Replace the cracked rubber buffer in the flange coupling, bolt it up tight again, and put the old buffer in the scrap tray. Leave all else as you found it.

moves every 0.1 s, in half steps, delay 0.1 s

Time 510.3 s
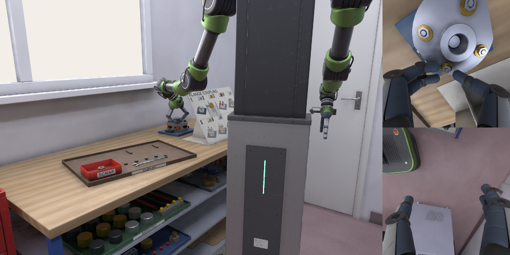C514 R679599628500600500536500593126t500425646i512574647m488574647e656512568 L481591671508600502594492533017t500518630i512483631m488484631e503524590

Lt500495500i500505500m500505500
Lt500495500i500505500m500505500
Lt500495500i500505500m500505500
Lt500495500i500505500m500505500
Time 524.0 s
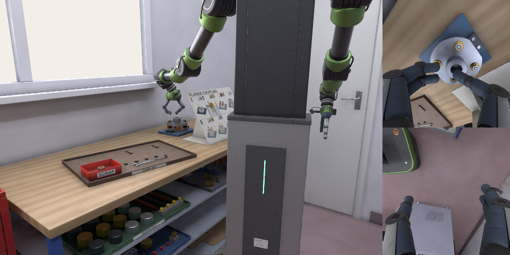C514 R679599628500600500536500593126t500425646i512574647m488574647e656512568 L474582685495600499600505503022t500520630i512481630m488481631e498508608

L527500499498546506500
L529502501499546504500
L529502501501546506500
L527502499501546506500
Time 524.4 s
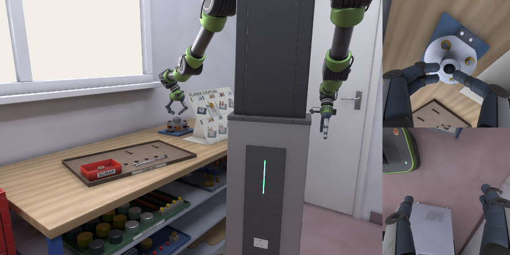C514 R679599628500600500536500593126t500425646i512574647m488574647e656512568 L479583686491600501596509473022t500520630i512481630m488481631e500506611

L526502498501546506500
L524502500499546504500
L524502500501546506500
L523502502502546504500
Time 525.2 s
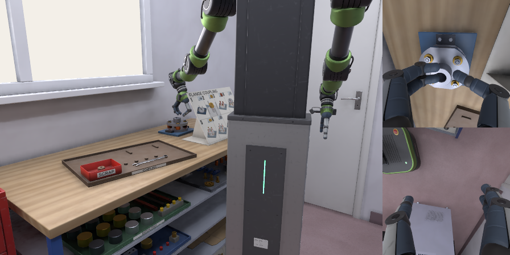C514 R679599628500600500536500593126t500425646i512574647m488574647e656512568 L486584687489599508570514430022t500520630i512481630m488481631e506507614

L523506494505544503500
L523508492505544503500
L523506492505540503500
L518506491503532502500
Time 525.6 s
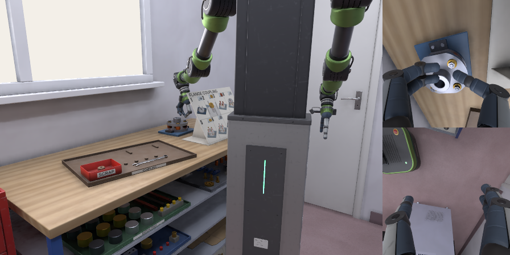C514 R679599628500600500536500593126t500425646i512574647m488574647e656512568 L490586686490599514549517414022t500520630i512481630m488481631e510510611

L512502494503522502500
L506500495502514501500
hold
L502498497
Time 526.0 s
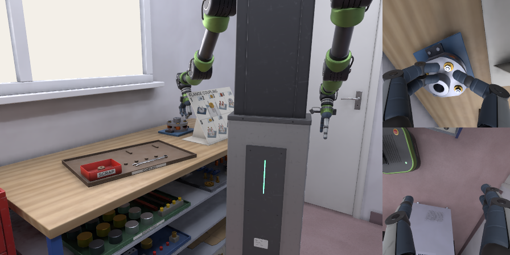C514 R679599628500600500536500593126t500425646i512574647m488574647e656512568 L491586686491598516539519410022t500520630i512481630m488481631e512512610

hold
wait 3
L502500497498500499500
L504504498497498498500
L504512498
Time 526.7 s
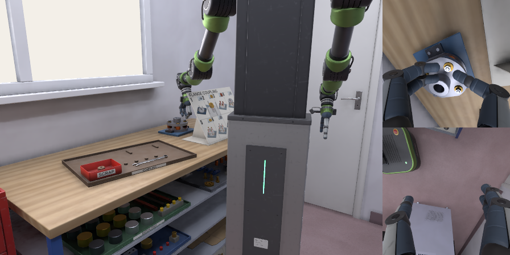C514 R679599628500600500536500593126t500425646i512574647m488574647e656512568 L491587686491598516539518410022t500520630i512481630m488481631e511511611

L504518498496498499500
L502520497496500499500
L502514497
L502508497
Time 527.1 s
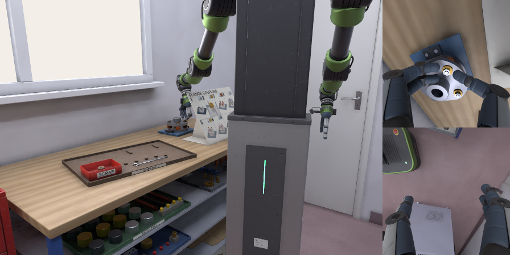C514 R679599628500600500536500593126t500425646i512574647m488574647e656512568 L492590686491599513540515410022t500520630i512481630m488481631e511507614

hold
hold
Lt500495499i500504500m500504500
Lt500494499i500505500m500505500
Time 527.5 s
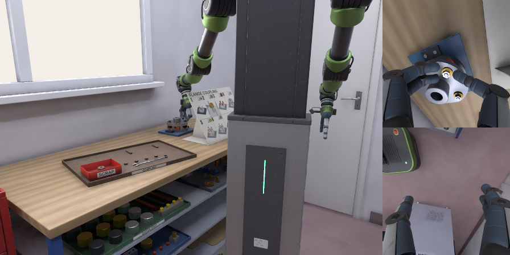C514 R679599628500600500536500593126t500425646i512574647m488574647e656512568 L492591686492599513540515410022t500520630i512481630m488481631e511507615

L501498496m500505500
Lt500495500i500505500m500505500
Lt500495500i500505500m500505500
Lt500495500i500505500m500505500
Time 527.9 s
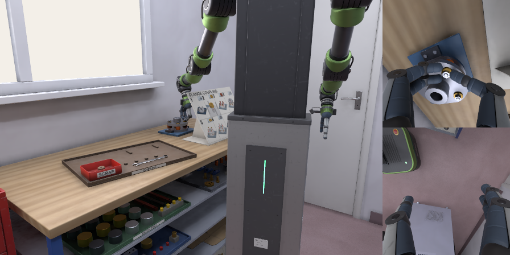C514 R679599628500600500536500593126t500425646i512574647m488574647e656512568 L492591686492599513540515410009t500513629i512487630m488487631e511507615

Lt500495500i500505500m500505500
Lt500501500i500505500m500500499
Li500505500m500500499
Lt500496498i500502499m500504498
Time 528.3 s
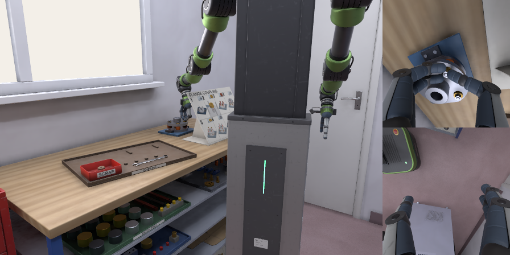C514 R679599628500600500536500593126t500425646i512574647m488574647e656512568 L492591686492599513540515410003t500511630i512493631m488489631e511507615

Lm500505498
Lt500494497i500500498
Lt500496498i500500499
Lt500495497m500506497
L501498496500502500500i500501500
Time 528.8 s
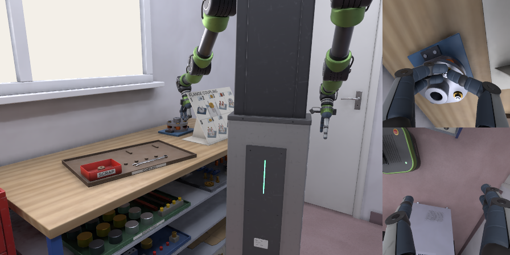C514 R679599628500600500536500593126t500425646i512574647m488574647e656512568 L492591686492599513540515410001t500509629i512494629m488488631e511507615

L501498496501512498500m500507496
L501498496501526498500
L502498494498536499500t500493496i500501499m500508496
L502498494498540499500
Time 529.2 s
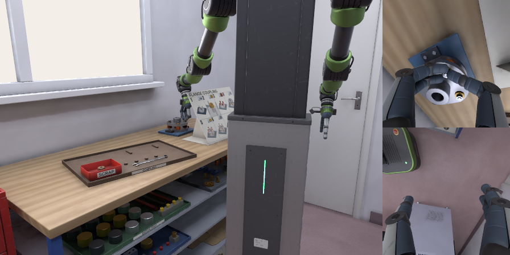C514 R679599628500600500536500593126t500425646i512574647m488574647e656512568 L492591686494599514529515406000t500509629i512495629m488488631e511507615

L501498496498540499500
L501498496498538499500t500492495i500502499m500509495
L501498496500538500500
L501498496499540502500
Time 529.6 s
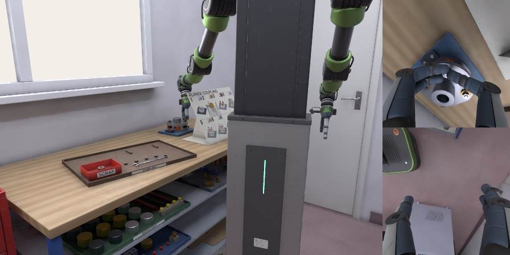C514 R679599628500600500536500593126t500425646i512574647m488574647e656512568 L492591686498599513507514401000t500509629i512497628m488488631e512507615

L501498496499540502500t500491494i500502499m500511494
L501498496497540500500
L501496496498540499500t500490494i500502499
L501496496498538499500t500492495m500509495
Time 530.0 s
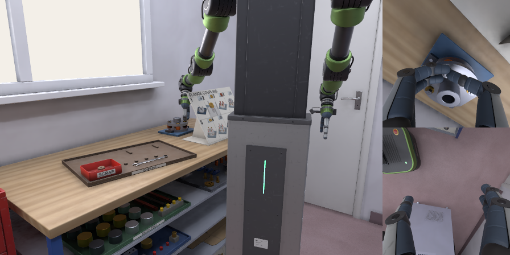C514 R679599628500600500536500593126t500425646i512574647m488574647e656512568 L492591685501599513484513402000t500509629i512498627m488488632e513508614

L501496496500526500500t500497499i500500499m500503499
L500498497500514500500t500501500i500498500m500499500
Lt500502500i500497501m500498500
L500498497t500504500i500496501m500496500
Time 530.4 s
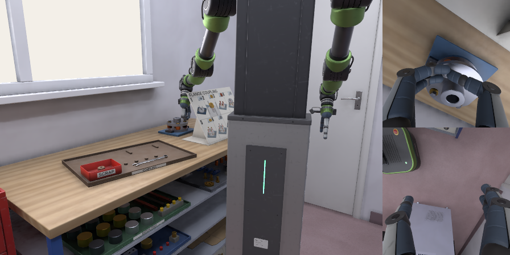C514 R679599628500600500536500593126t500425646i512574647m488574647e656512568 L492591685503599512473512405001t500510629i512497627m488488632e514509614

Lt500505500i500495501m500495500
Lt500510500i500487502m500493499
Lt500508500i500488502m500496499
Lt500505500i500490502
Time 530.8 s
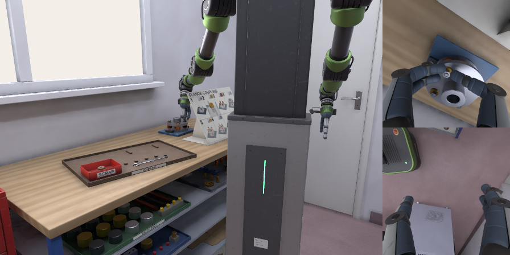C514 R679599628500600500536500593126t500425646i512574647m488574647e656512568 L492591685503599512473512405018t500519629i512486629m488481631e513509614

hold
hold
hold
L502486497500502500500
L501476496500506500500
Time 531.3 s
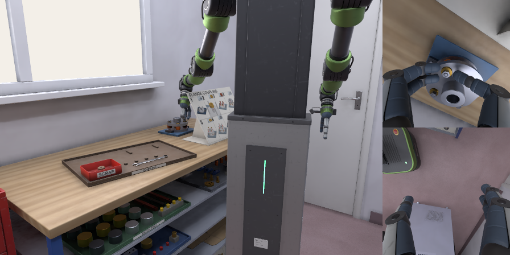C514 R679599628500600500536500593126t500425646i512574647m488574647e656512568 L492591685503599512473512405022t500520629i512482630m488481631e514509614

L496462495502512501500
L484454491502518501500
L461454485504526501500
L438462477507534500500t500504501i500495501m500495500
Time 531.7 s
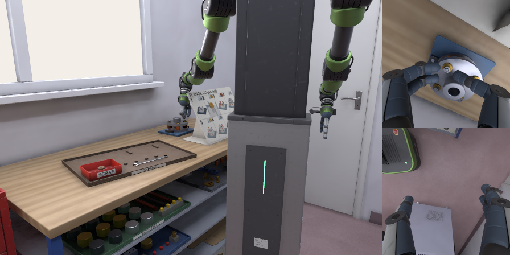C514 R679599628500600500536500593126t500425646i512574647m488574647e656512568 L490585685503599513465513407022t500520629i512482630m488481631e514513610

L423468464507540497500t500513501i500487501m500487500
L417470452502542497500t500520512i500479512m500479511
L420470437497542498500t500516513i500483513m500484513
L423468425493542500500
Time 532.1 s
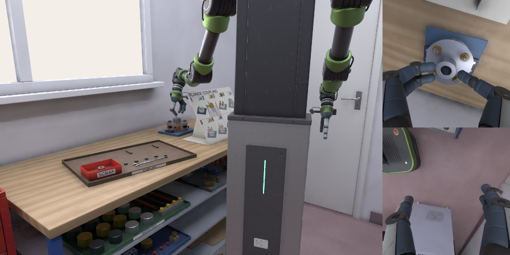C514 R679599628500600500536500593126t500425646i512574647m488574647e656512568 L478580679508599514446516418053t500536636i512466638m488465637e509518602

L432468412491542503500t500506505i500495505m500495505
L440466404490542508500
L444468398490542510500
L448470396492542511500
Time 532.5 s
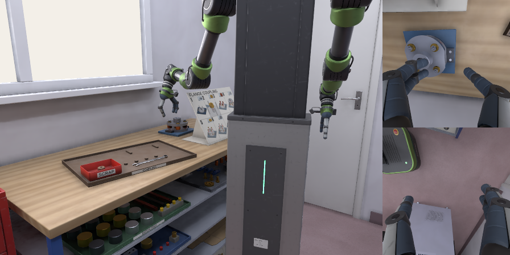C514 R679599628500600500536500593126t500425646i512574647m488574647e656512568 L466575665509599507427511433069t500544644i512458645m488457645e508525592

L449472394494542513500
L451476395494540513500
L458480413495534511500
L469486432496524509500
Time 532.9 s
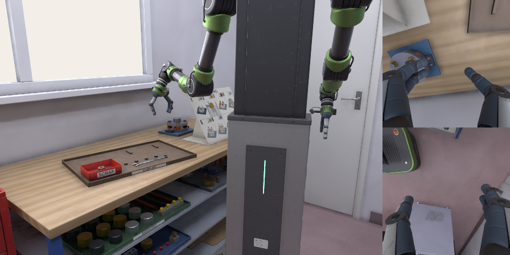C514 R679599628500600500536500593126t500425646i512574647m488574647e656512568 L457570647503600502412504452070t500544644i512457645m488457645e511532578

L481490460498514506500
hold
L497496493499502502500
hold
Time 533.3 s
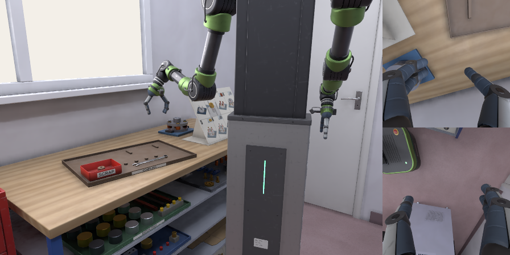C514 R679599627500600500536500593126t500425646i512574647m488574647e656512568 L453569641500600501408500460070t500544644i512457645m488457645e512533575

hold
hold
hold
hold
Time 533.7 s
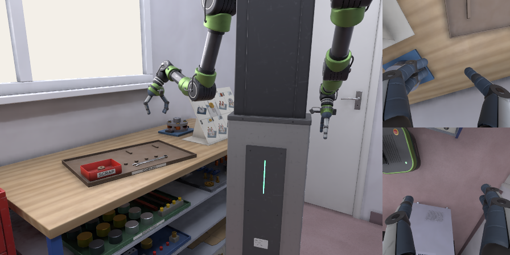C514 R679599628500600500536500593126t500425646i512574647m488574647e656512568 L453569641500600500408500460070t500544644i512457645m488457645e512533575

hold
hold
hold
hold
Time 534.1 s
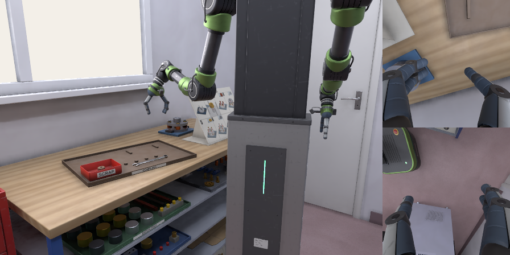C514 R679599628500600500536500593126t500425646i512574647m488574647e656512568 L453569641500600500408500460070t500544644i512457645m488457645e512533575

hold
